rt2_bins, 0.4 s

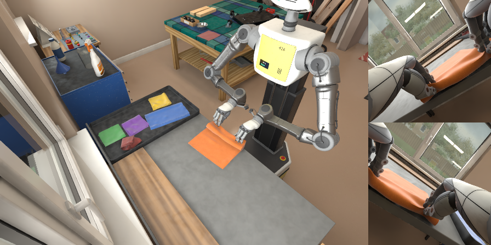R 445 -75 46, 53 1 -85, 85 2 53, 0, tips 17 39 135, 25 54 135, 6 53 137, -11 52 131. L 440 98 41, 53 1 -85, -85 -2 -53, 6, tips 16 -34 136, 25 -56 136, 7 -57 136, -11 -52 131. Base. Camera 1135 614 1061, -37 -59 -72, -81 59 -7

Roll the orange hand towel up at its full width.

0 141 129 138 127 176 129 255 128 128 128 128 128 128 128 128 128 128 128 128 138 130 135 126 175 131 255 129 127 128 128 128 128 128 128 128 128 128 128 128 128 128
